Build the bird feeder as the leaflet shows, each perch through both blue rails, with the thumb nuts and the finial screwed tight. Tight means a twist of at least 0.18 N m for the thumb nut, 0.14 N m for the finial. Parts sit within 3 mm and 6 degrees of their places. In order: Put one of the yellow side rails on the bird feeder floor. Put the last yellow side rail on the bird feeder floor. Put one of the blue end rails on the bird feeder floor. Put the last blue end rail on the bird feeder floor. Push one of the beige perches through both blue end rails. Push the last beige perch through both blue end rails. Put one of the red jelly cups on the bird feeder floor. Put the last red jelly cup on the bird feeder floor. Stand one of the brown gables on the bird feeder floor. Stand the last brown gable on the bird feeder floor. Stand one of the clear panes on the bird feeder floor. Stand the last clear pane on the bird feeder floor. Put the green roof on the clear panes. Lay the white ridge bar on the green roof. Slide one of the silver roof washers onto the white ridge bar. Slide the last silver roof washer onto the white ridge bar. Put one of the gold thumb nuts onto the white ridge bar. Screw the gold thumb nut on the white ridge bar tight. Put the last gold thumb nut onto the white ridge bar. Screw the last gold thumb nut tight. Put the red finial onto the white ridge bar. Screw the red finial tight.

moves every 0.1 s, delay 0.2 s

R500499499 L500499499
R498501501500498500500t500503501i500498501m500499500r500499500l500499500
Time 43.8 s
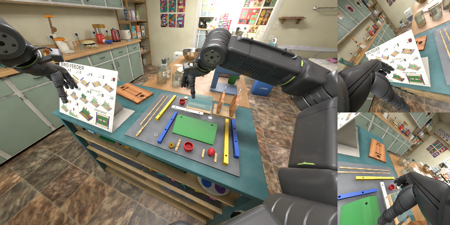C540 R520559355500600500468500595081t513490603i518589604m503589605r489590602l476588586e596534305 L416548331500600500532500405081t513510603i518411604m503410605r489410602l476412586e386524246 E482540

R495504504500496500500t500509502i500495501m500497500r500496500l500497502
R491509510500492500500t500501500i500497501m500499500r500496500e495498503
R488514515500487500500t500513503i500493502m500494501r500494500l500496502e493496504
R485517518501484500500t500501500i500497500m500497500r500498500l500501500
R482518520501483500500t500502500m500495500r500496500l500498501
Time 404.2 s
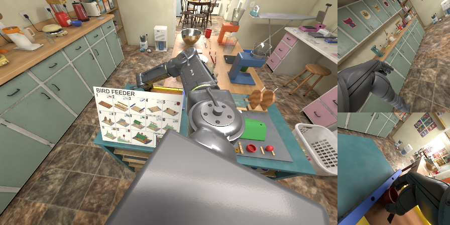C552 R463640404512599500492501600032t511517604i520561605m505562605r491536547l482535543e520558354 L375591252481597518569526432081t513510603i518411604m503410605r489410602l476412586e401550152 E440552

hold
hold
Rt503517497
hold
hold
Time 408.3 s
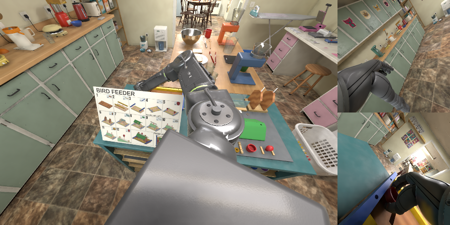C552 R463641404515596524491477597030t512517604i520560605m505560605r491536547l482535543e518560354 L375591252481597518569526432081t513510603i518411604m503410605r489410602l476412586e401550152 E440552

R502501502
R502502501
hold
R501503500
R501504500
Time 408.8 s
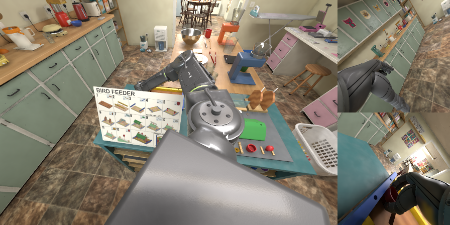C552 R463641404515596523491478597031t513517604i520560605m505560605r491536547l482535543e519560354 L375591252481597518569526432081t513510603i518411604m503410605r489410602l476412586e401550152 E440552

hold
hold
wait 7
R501502500
R501501499t503513497i498492498m500493498
Rt501505499i499497499m500498499
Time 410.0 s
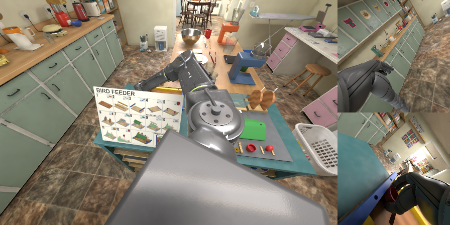C552 R463641404515596523491478597030t513517604i520560605m505560605r491536547l482535543e518560354 L375591252481597518569526432081t513510603i518411604m503410605r489410602l476412586e401550152 E440552

Rt500499500i500501500m500501500
Rt500499500m500501500
Rt500498500i500501500m500501500
Rt500497500i500502500m500502500
Rt500493501i500506500m500506500r500499501l500500501
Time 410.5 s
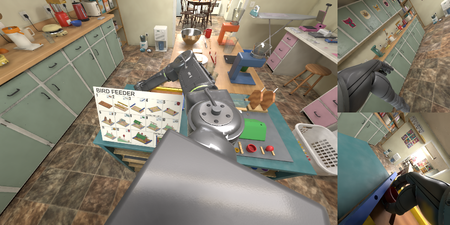C552 R463641404515596524492477597033t513517604i520562605m505562605r491536547l482535543e519560353 L375591251481597518569526432081t513510603i518411604m503410605r489410602l476412586e401550151 E440552

Rt500487501i500510500m500510500
Rt500486501i500507500m500508500r500500504l500498504
Rt501485500m500504500r500499503l500499503
Rt501485499r500499506l501498505
Rt501485499
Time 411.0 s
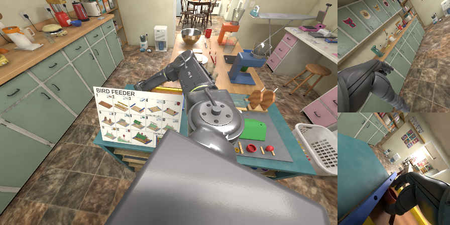C552 R463641404515596524492477597046t512513605i520571605m505571605r491535549l481534545e519560353 L375591251481597518569526432081t513510603i518411604m503410605r489410602l476412586e401550152 E440552

Rt502486499r500500504l501499503
Rt502487499
hold
hold
Rt503489499
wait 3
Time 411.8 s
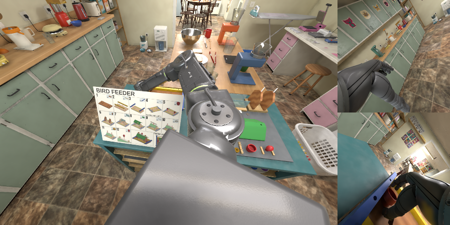C552 R463640404515596523492478597054t512505604i520571605m505572605r491534555l482532550e519560353 L375591252481597518569526432081t513510603i518411604m503410605r489410602l476412586e401550152 E440552

Rt503491500
Rt503492500
Rt504493499
Rt504493499
R501503499
Rt504494500
Rt504495500
Rt504496500
hold
Rt505497500
Rt505495500i499502500m500502500
R501500499
R501497499
R500497500498501501500t504496500i500501500
R500497501495502501500
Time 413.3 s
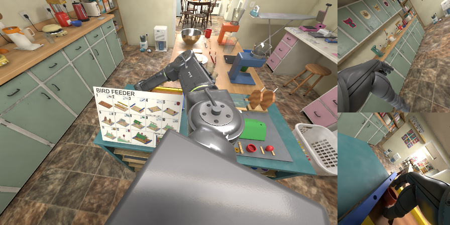C552 R463640404515596523491478597055t513506604i520573605m505573605r491534555l482532550e519560354 L375591252481597518569526432081t513510603i518411604m503410605r489410602l476412586e401550152 E440552

R500496501492502502500t499501500e498494501
R500496500491501502500t497503501
R501496500491501502500t496503501
R501497500491502501500
R500497501492502502500
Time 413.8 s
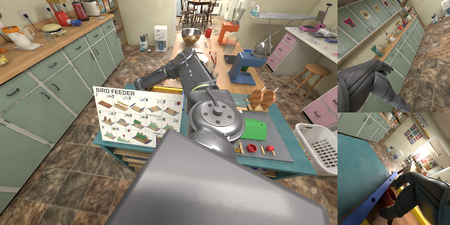C552 R463639404514598515493486599058t516503604i520573605m505573605r491534555l482532550e519557353 L375590251481597518569526432081t513510603i518411604m503410605r489410602l476412586e402550151 E440552

R499498501492501502500
R500497501492501502500
R500497500491501502500
R501498500491502502500
R501500500492502502500
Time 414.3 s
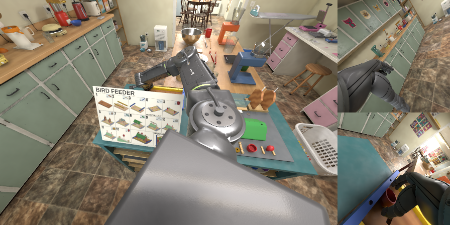C552 R463638404511599502496499600056t513505605i520574605m505573605r491534555l482532550e520556354 L375590251481597518569526432081t513510603i518411604m503410605r489410602l476412586e402549151 E440552

R501501501492501501500
R500501501492501501500
R500500501492501502500
R500500501492502502500
R501500501492502502500
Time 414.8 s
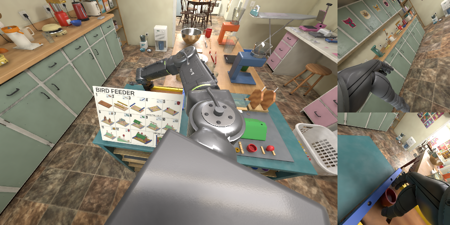C552 R463638404509599488498512599056t513505605i520574605m505573605r491534555l482532550e519557353 L375590251481597518569526432081t513510603i518411604m503410605r489410602l476412586e401549151 E440552

R501501500493501502500
R501501500493501502500
R500501500493501502500
R500500500493501501500
R500500499495501501500
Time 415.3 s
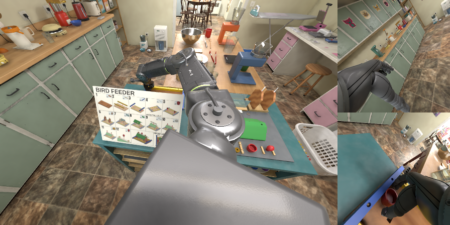C552 R462639405506597476499524597056t513505605i520573605m505573605r491534555l482532550e518558353 L375590251481597518569526432081t513510603i518411604m503410605r489410602l476412586e401549151 E440552

Ri501500500
hold
hold
hold
hold
hold
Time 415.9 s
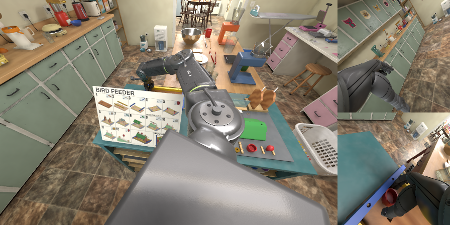C552 R462639405504595470501530595056t513505605i520574605m505573605r491534555l482532550e516559353 L375590251481597518569526432081t513510603i518411604m503410605r489410602l476412586e401550151 E440552

hold
Ri501500500
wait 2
Rt500504500i500495500m500495500
hold
Rt500504500i500495500m500495500
Rt500504500
Rt500504500i500498500m500498500
Rt500511499i500494500m500494499r500500498l500501499
Rt501517497i500490499m500491498l501500498
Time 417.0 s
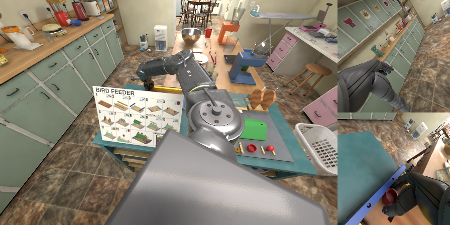C552 R462639405504595470501530595046t513510605i519569605m505568605r491534555l482532550e516559353 L375590251481597518569526432081t513510603i518411604m503410605r489410602l476412586e401549151 E440552

Rt500498500i501500500m500501500r500500501l500500501
Ri501504500
Rt499493500i501505500m500505500l500500501
Rt500496500i501505500m500502500
Rt500499500
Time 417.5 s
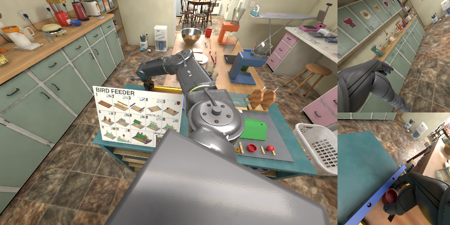C552 R462639405504595470500530595041t513512605i520566605m505567605r491534555l482533550e516559353 L375590251481597518569526432081t513510603i518411604m503410605r489410602l476412586e401549151 E440552

R501500499t500501500
R501501499
R501501498t500506500i500496500m500495500
Ri500495500
hold
Rt500504500i500495500m500495500
Rt500504500i500496500
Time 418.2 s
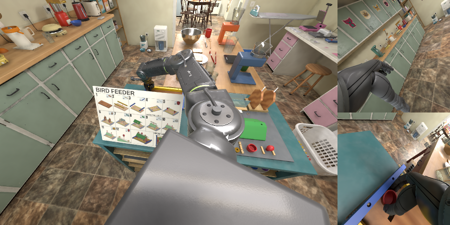C552 R462639405504595470500530595039t513514604i520566605m505565605r491534556l482533550e516559353 L375590251481597518569526432081t513510603i518411604m503410605r489410602l476412586e401550151 E440552

Rt500504500i500496500m500496500
Rt500504500i500496500
Rt500505500i500496500m500501500
Rt500505500i500496500m500501500
Rt500506500i500501500
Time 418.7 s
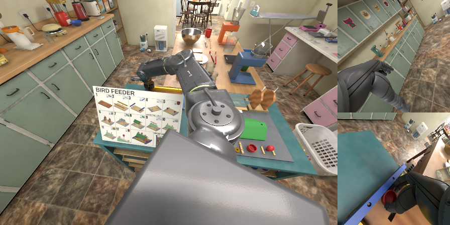C552 R462640404504595470500530595030t513518605i520559605m505560605r491534556l482533550e516559353 L375590251481597518569526432081t513510603i518411604m503410605r489410602l476412586e402549151 E440552

Rt500507500i500501500
Rt500507499
Rt500508499
Rt500504499
Rt501511497i499495499m500496499r500500499
Rt502518495i499492498m500493498r500500497l500500498
Rt502522493i499490498m500491497
Rl501500498
Rr500500498l501501498
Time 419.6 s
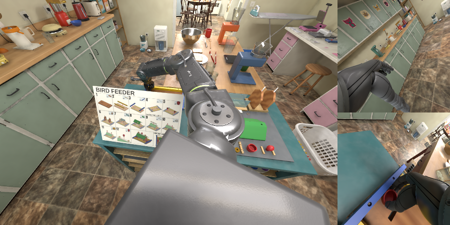C552 R462639404504595470500530595027t512521605i520560605m505561605r491534555l482533549e516559353 L375590251481597518569526432081t513510603i518411604m503410605r489410602l476412586e401550151 E440552

Rr500500498
Rr500500498l500500498
hold
Rr500500498l500500498
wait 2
Rt502519494i499494498m500494498
R501499500t501505499i499502500m500501500r500500502l500500501
Rt501490499i500511500m500510500r500501504l500499503
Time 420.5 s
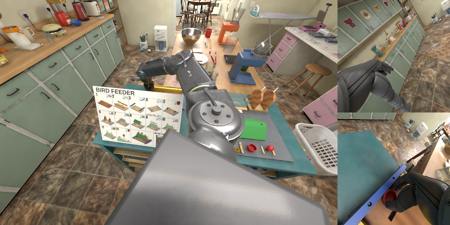C552 R462639404504595470500530595027t512521605i520559605m505561605r491534549l482533544e516559353 L375590251481597518569526432081t513510603i518411604m503410605r489410602l476412586e401550151 E440552

Rt500484499i500514500m500513500r500500505l500499505
R501499499t500482499i500513500
R501498498t500489500r500499502
Rt500497500i500507500r500500501
Ri500506499r500500501l500500501
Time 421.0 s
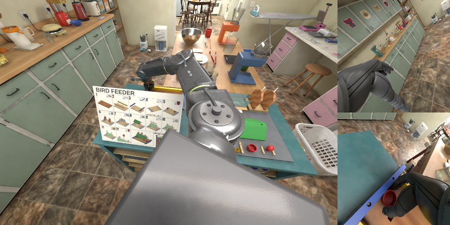C552 R462639404504595470500530595053t512506604i520570605m505573605r492534554l482532549e516559353 L375590251481597518569526432081t513510603i518411604m503410605r489410602l476412586e401550151 E440552

hold
R501499499i501505500
R500497499
R500494500
R500491500
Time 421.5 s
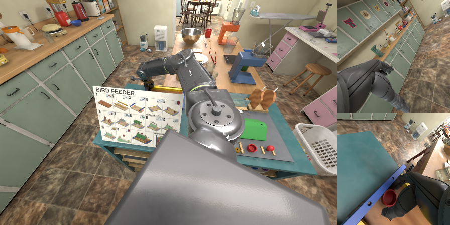C552 R463639404504595470500530595057t512505604i520575605m505574605r492534555l482532550e517559353 L375590251481597518569526432081t513510603i518411604m503410605r489410602l476412586e401549151 E440552

R501489500i500499500
R502486499
R504484498i500497500
R504481497i500497500e506490501
R504480498
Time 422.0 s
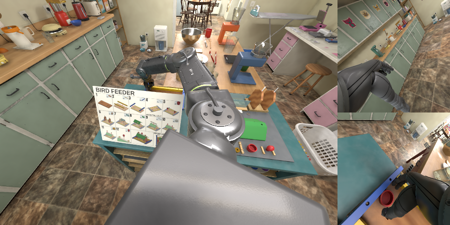C552 R463635405504595470500530595058t512505604i520576605m505574605r492534555l482532550e518557353 L375590251481597518569526432081t513510603i518411604m503410605r489410602l476412586e402549151 E440552

R503480498
R504481499
R504484499
R503487499
hold
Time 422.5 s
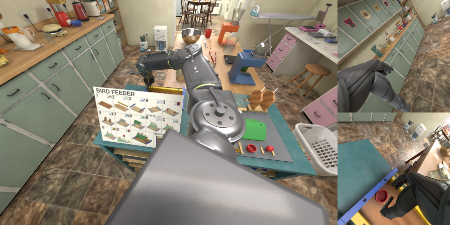C552 R464628404504595470500530595056t512505604i520574605m505574605r492534555l482532550e522554354 L375591251482597518569526432081t513510603i518411604m503410605r489410602l476412586e402550151 E440552

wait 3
R501499499
hold
hold
R505498497501498500500t500499500i500501500m500501500
R510496495501496501500
R517493492502494501500
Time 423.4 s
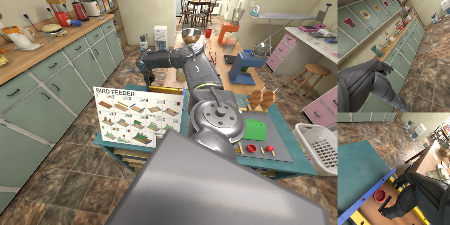C552 R465625404504595470500530595056t512505604i520574605m505574605r492534555l482532550e523553354 L375591251481597518569526432081t513510603i518411604m503410605r489410602l476412586e401550151 E440552

R523491489503492502500
R526491488504490502500
R527491488504489502500
R526492488504489502500
R526492488504490502500
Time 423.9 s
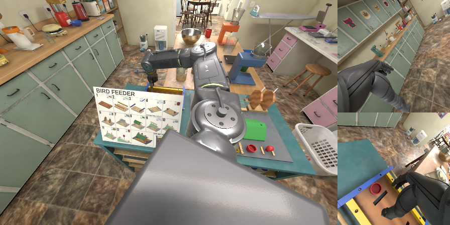C552 R472623401505596474491526596058t512504604i520575605m505575605r492534555l482532550e535552353 L375591251482597518569526432081t513510603i518411604m503410605r489410602l476412586e401550151 E440552

R526492488504490502500
R526492488504490502500
R527491488504490502500
R526490489504490502500e533505484
R521491491503492502500
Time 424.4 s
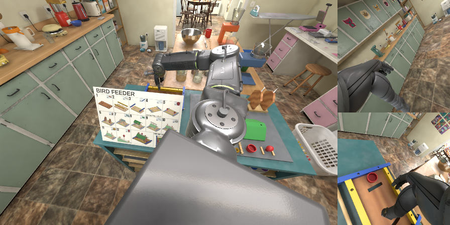C552 R483620397506598482474519595058t512504604i520575605m505575605r492534555l482532550e552552348 L375591251482597518569526432081t513510603i518411604m503410605r489410602l476412586e401550151 E440552

R515494493502494501500
hold
R503498498500498500500
hold
hold
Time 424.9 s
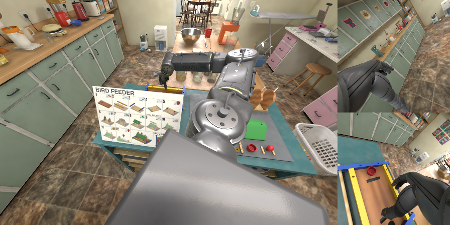C552 R491616394505599487463514592058t512504604i520575605m505575605r492534555l482532550e563552342 L375590252481597518569526432081t513510603i518411604m503410605r489410602l476412586e401549151 E440552

hold
R501499498
hold
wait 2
B500501497
B498503489
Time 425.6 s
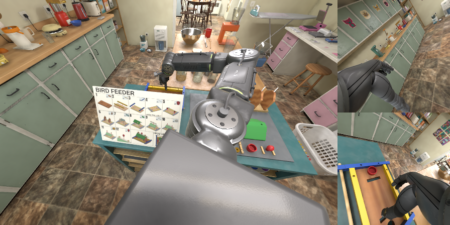C552 R492616394506599487463514592058t512504604i520575605m505575605r492534555l482532550e563552342 L375590251481597518569526432081t513510603i518411604m503410605r489410602l476412586e401549151 E440552

B497506476
B495510463
B494513452
B493515443
B492517435
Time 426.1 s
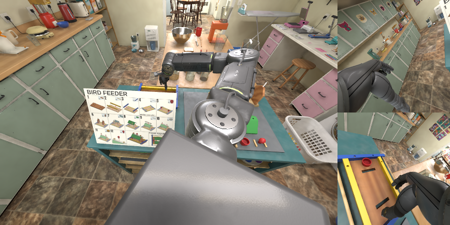C552 R492616393506599487463514592058t512504604i520575605m505575605r492534555l482532550e561552343 L375590251481597518569526432081t513510603i518411604m503410605r489410602l476412586e403549150 E440552

B491519429
B491520425
B491521423
B491521423
B491520426
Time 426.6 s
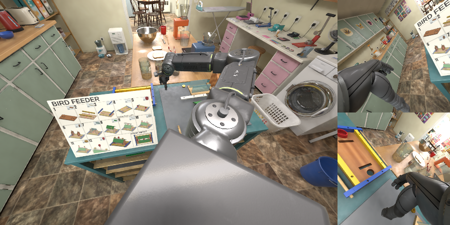C552 R492616394506599487463514592058t512504604i520575605m505575605r492534555l482532550e560552345 L375590251481597518569526432081t513510603i518411604m503410605r489410602l476412586e403549149 E440552

R500499499 B492518431
B493516438
B494514447
B495512457
B496509468
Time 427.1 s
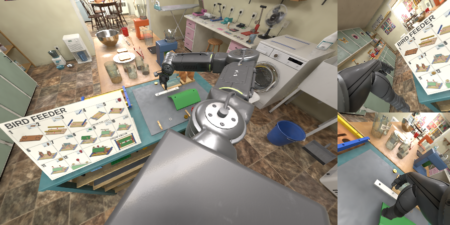C552 R492616394505599487463514592058t512504604i520575605m505575605r492534555l482532550e561552344 L375590252481597518569526432081t513510603i518411604m503410605r489410602l476412586e402550150 E440552

B497505481
hold
hold
hold
hold
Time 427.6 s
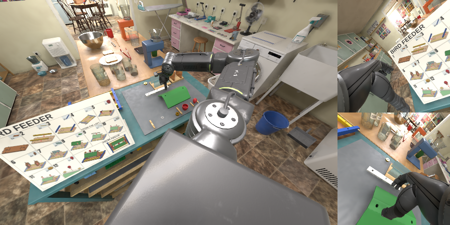C552 R492616394505599487463514592058t512504604i520575605m505575605r492534555l482532550e563552343 L375590252481597518569526432081t513510603i518411604m503410605r489410602l476412586e401550152 E440552

hold
hold
E512500
E538500
E568500
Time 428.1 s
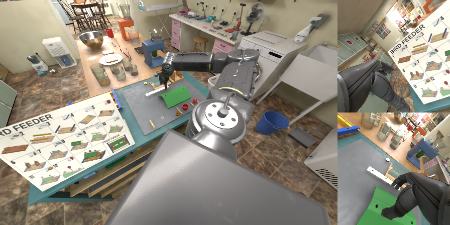C552 R492616394506599487463514592058t512504604i520575605m505575605r492534555l482532550e563552342 L375590252481597518568526432081t513510603i518411604m503410605r489410602l476412586e401550152 E440552

E587500
E584500
E560500
hold
hold
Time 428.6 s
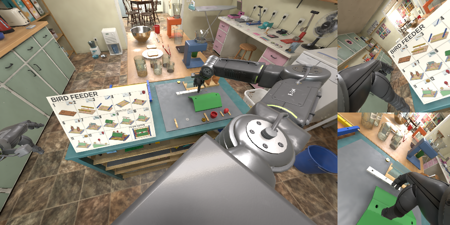C552 R550616386501599486497514599058t512504604i520575605m505575605r492534555l482532550e599552313 L391590294489597523540526412081t513510603i518411604m503410605r489410602l476412586e380549191 E461552

hold
hold
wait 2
R503499494
R506500488501500500500
R511501480502500500500
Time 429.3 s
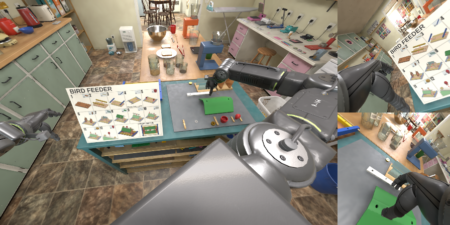C552 R562616382500599486505514599058t512504604i520575605m505575605r492534555l482532550e605552305 L396590302491597524533526409081t513510603i518411604m503410605r489410602l476412586e378549200 E465552

R515501474503500500500
R519501470
R520501469502501500500
R519502468502501500500
R518503468503501500500e512502464
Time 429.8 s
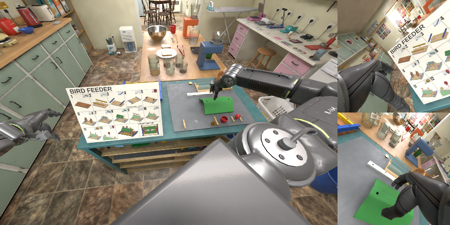C552 R568616373500599489505511599058t512504604i520575605m505575605r492534555l482532550e610552296 L396590302491597524533526409081t513510603i518411604m503410605r489410602l476412586e377549200 E465552

R518503468
R518503469502500500500
R518502469502500500500
R517502470503500500500
R514505475e504501469
